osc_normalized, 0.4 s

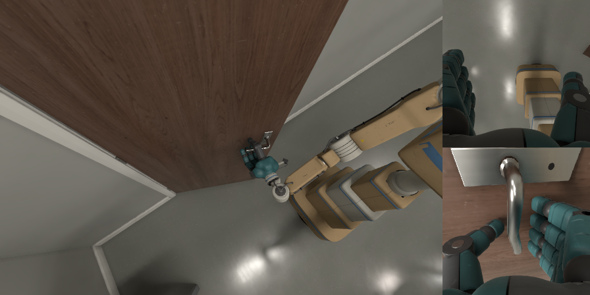R 527 -560 1015, -16 -97 -17, 7 16 -99, 43, tips 0 -34 180, 43 34 184, 14 34 184, -14 34 184, -43 34 184. L 653 241 995, 0 0 -100, 0 -100 0, 156, tips 0 97 180, 43 -93 183, 14 -93 183, -14 -93 183, -43 -93 183. Camera 826 -313 1934, -18 -33 -93, -83 56 -4

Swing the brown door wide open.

[-0.042, 0.210, -0.003, -0.161, -0.026, 0.149, 0.42, 0.000, 0.000, 0.000, 0.000, -0.025, -0.002, 0.000, 0.000, 0.000, 0.000, 0.000, 0.000, 0.000, 0.000, 0.000, 0.002, 0.001, -0.002, 0.000, 0.000, 0.000, -1.00, 0.000, 0.000, 0.000, 0.000, 0.000, 0.000, 0.000, 0.000, 0.000, 0.000, 0.000, 0.000, 0.000, 0.000, 0.000]
